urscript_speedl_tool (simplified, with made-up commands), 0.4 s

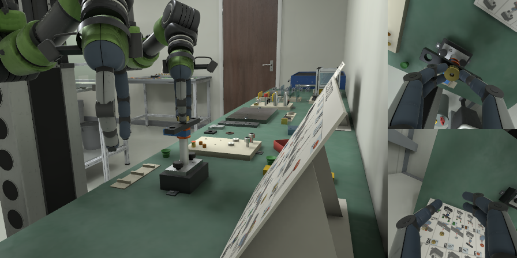R -113 101 422, 0 100 0, -12 0 99, 38, tips 0 -28 145, 12 27 147, -12 27 147. L -30 138 746, 0 100 4, -1 4 -100, 20, tips 0 20 145, 12 -17 146, -12 -17 146. Base. Camera 313, -1 23 97, 100 3 0

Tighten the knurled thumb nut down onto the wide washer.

right: speedl(in_tool([0.000, -0.001, 0.000, 0.00, 0.00, 0.00]), a=5)
right: rq_move(178)
right: set_thumb([0.000, 0.000, 0.000])
right: set_index([0.000, 0.000, 0.000])
right: set_middle([0.000, 0.000, 0.000])
left: speedl(in_tool([-0.005, 0.001, -0.001, 0.01, 0.06, 1.87]), a=5)
left: rq_move(246)
left: set_thumb([0.000, -0.006, -0.003])
left: set_index([0.000, 0.003, -0.002])
left: set_middle([0.000, 0.005, -0.003])
set_base([0.000, 0.000, 0.000])
